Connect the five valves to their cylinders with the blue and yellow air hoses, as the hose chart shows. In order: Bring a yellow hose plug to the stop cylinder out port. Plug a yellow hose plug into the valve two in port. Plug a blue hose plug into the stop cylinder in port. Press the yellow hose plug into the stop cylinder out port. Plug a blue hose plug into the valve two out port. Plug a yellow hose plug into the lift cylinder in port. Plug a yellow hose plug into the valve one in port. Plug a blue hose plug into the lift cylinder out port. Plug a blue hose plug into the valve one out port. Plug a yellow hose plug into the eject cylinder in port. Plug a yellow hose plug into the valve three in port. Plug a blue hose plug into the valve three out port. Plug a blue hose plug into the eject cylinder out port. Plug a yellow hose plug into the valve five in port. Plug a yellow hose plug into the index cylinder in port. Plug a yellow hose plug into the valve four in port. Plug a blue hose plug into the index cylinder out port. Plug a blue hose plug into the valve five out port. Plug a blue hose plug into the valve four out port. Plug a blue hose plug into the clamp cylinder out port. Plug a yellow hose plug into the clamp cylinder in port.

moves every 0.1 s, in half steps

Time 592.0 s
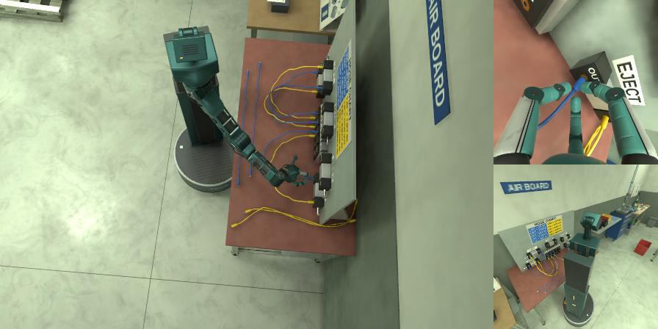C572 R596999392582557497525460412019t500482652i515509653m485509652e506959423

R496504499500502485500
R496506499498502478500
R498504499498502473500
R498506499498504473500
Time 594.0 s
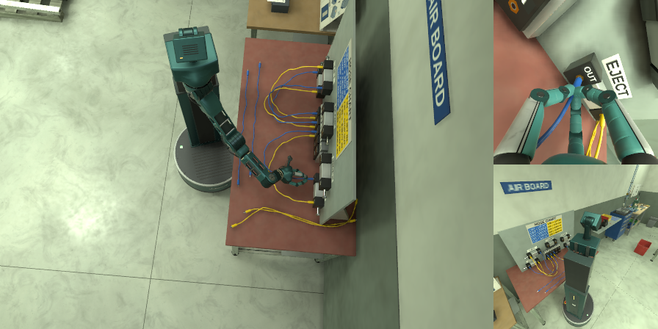C572 R596999392594533493510453412000t500490652i503502649m491505651e499965425

Rt500506497i496498498m507496496
Rt500505498i498499499m506497497
R503500499t500503498i501500500m504498498
R506502496t500503499m503498499
R510500497t500502499i502501501m502499499
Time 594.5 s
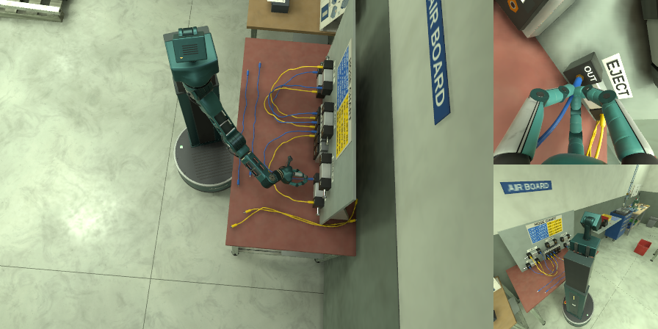C572 R596999392594533493510453412001t500489652i503502649m490506652e500964424

R513498499t500503499i501501501
R518498498m503498499
R520498497
R520498497i501501501m504498498
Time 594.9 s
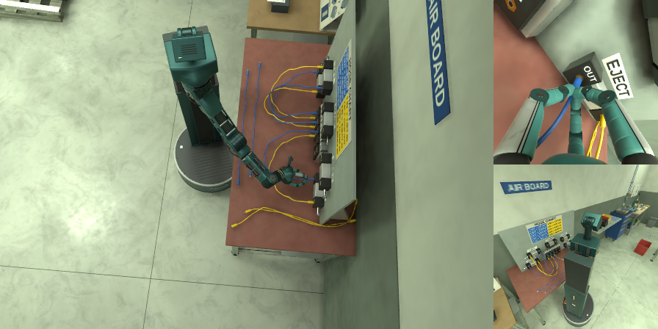C572 R597999391594533493510453412000t500489652i502501648m490506652e502962423

R520498499i502501502
hold
Rt500504498i502501502m504497498
Rt500505498i501501502m505497498
Rm506497497
Ri501500501
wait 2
R517496500
